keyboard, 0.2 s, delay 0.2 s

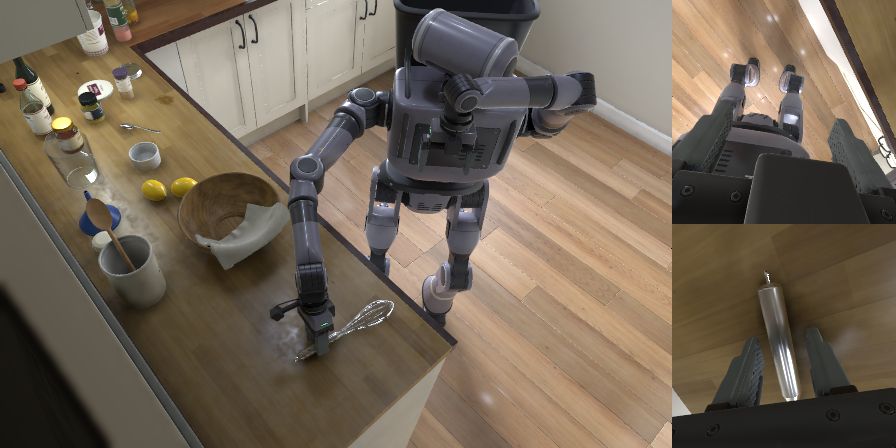R -17 1166 565, 6 96 -26, -48 26 84, 42. L 273 861 865, 0 100 0, -100 0 6, 94. Camera 1193, 2 78 62, 100 -2 0

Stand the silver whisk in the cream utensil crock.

R> f2 x34
